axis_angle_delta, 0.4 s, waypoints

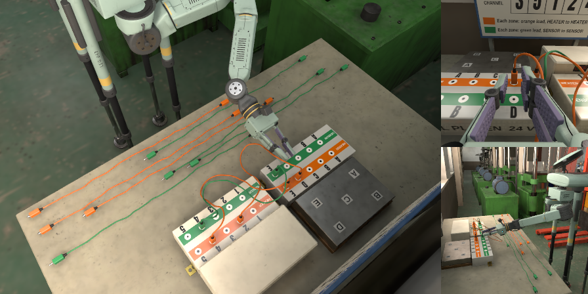R 821 129 113, 98 0 -21, 0 -100 1, 21. Base. Camera 1114 -344 1009, -41 32 -86, 60 80 1

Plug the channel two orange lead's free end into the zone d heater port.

position: -0.6 -0.1 0.6
